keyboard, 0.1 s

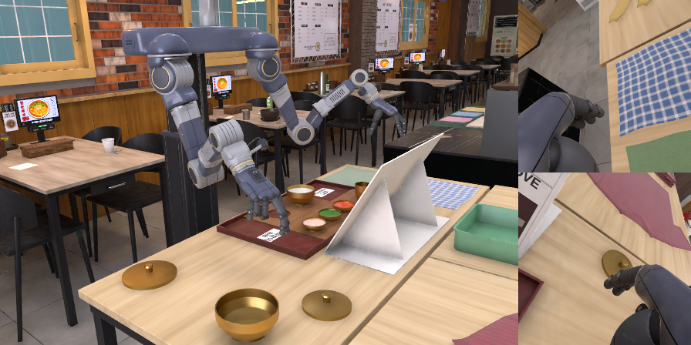R 3 430 1016, 0 100 1, 71 0 -70, 96, tips 16 -12 123, 23 106 124, 6 106 126, -10 40 66, -21 39 60. L 482 364 1711, 0 100 0, -94 0 35, 96, tips 15 12 123, 21 -106 124, 4 -106 125, -13 -107 122, -28 -104 102. Base. Camera 547, -1 28 96, 100 4 0

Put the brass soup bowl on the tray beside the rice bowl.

R> a6 f1 s21 e1
